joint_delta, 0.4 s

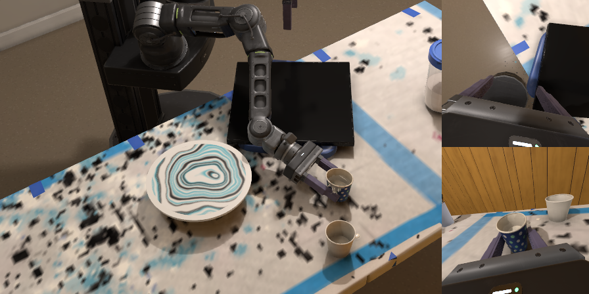R joints -5 81 -84 87 165 53 71, 685 -623 37, 88 -39 -28, -41 -91 0, 53. L joints -52 31 -22 90 -6 72 34, 462 -33 155, 0 0 -100, 0 -100 0, 110. Torso joints 400. Camera 725 -1697 1298, -22 66 -71, 97 23 -8

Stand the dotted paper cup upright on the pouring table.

R510472539495487488462531 L500500500500500499500500
